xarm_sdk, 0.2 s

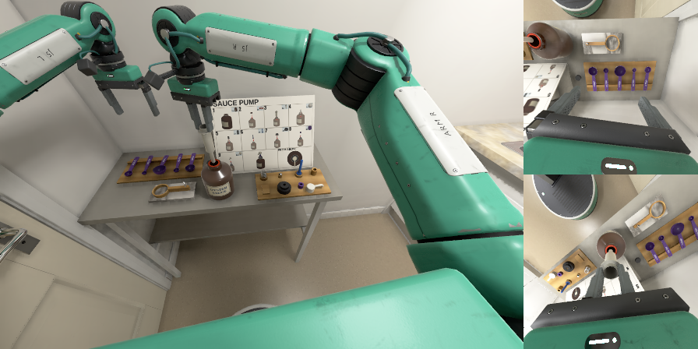R 599 69 289, 0 0 -100, 50 86 0, 27. L 720 278 293, 0 0 -100, 26 97 0, 110. Camera 136 -13 548, 68 -12 -72, -18 -98 0
right.set_servo_cartesian([599.2, 68.6, 289.3, -179.8, -0.1, 149.8])
right.set_gripper_position(206)
left.set_servo_cartesian([719.5, 278.0, 293.0, -179.8, 0.0, 165.0])
left.set_gripper_position(850)

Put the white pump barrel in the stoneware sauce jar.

right.set_servo_cartesian([599.4, 69.1, 275.2, -179.8, -0.1, 149.8])
right.set_gripper_position(148)
left.set_servo_cartesian([719.6, 277.8, 293.0, -179.9, 0.0, 165.0])
